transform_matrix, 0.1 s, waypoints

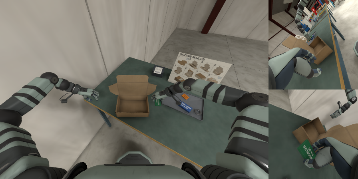R 511 -179 969, 17 -1 -99, 1 100 -1, 39, tips 13 14 104, 18 65 105, 3 65 106, -11 61 102. L 483 286 1025, 1 -21 -98, -9 97 -21, 30, tips 13 -18 104, 18 -61 105, 4 -60 105, -11 -61 102. Base. Head 0 50. Camera 133 0 1557, 64 0 -77, 0 -100 0
right matrix: -0.986 0.010 0.168 0.511 0.008 1.000 -0.012 -0.179 -0.168 -0.011 -0.986 0.969; gripper: 0.039; thumb: 0.013 0.014 0.104; index: 0.018 0.065 0.105; middle: 0.003 0.065 0.106; ring: -0.011 0.061 0.102
left matrix: -0.996 -0.094 0.005 0.483 -0.093 0.974 -0.206 0.286 0.014 -0.206 -0.978 1.025; gripper: 0.030; thumb: 0.013 -0.018 0.104; index: 0.018 -0.061 0.105; middle: 0.004 -0.060 0.105; ring: -0.011 -0.061 0.102
base: 0.000 0.000 0.000
head: 0.002 0.873

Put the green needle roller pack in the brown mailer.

right matrix: -0.987 -0.011 0.161 0.507 -0.012 1.000 -0.005 -0.100 -0.161 -0.007 -0.987 0.969; gripper: 0.025; thumb: 0.013 0.031 0.101; index: 0.018 0.058 0.104; middle: 0.004 0.056 0.103; ring: -0.010 0.059 0.102
left matrix: -0.996 -0.091 0.004 0.483 -0.090 0.975 -0.204 0.286 0.015 -0.203 -0.979 1.025; index: 0.018 -0.061 0.106; middle: 0.004 -0.061 0.106; ring: -0.011 -0.062 0.102
base: 0.000 -0.001 0.001
head: -0.016 0.858
